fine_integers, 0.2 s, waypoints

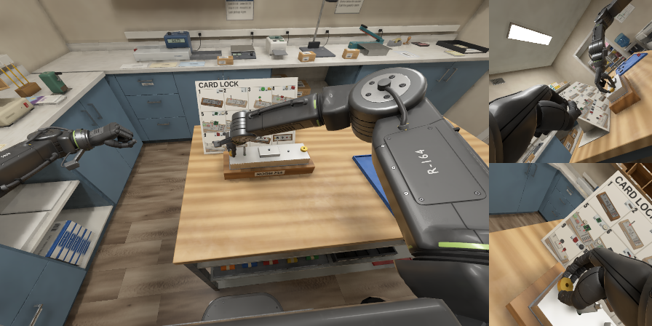R 602 2 96, -1 1 -100, 97 24 -1, 19, tips 12 23 104, 20 54 106, 5 54 106, -9 35 48, -18 34 43. L 598 321 170, 29 -62 -73, -24 69 -68, 0, tips 29 -54 85, 17 -35 54, 4 -34 54, -8 -32 49, -19 -32 46. Base. Head -5 48. Camera 134 -4 553, 66 -6 -75, -9 -100 0
60215,184,9615,-19222,-24611,-32,1880,1220,2264,10445,2015,5381,10577,526,5426,10551,-853,3462,4755,-1811,3431,4334,59775,32124,17019,-5008,27133,-10548,0,2935,-5448,8549,1686,-3474,5355,442,-3399,5367,-822,-3178,4918,-1871,-3169,4600,0,0,0,-859,8376

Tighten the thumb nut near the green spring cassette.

60218,243,9660,-25443,-18257,46,462,1448,3630,10071,1931,4615,10352,530,4695,10256,-865,3469,4735,-1752,3376,4387,59766,32143,17016,-5005,27135,-10528,0,2895,-5520,8541,1689,-3472,5344,442,-3401,5360,-837,-3197,4969,-1827,-3116,4592,-4,102,3,-861,8377
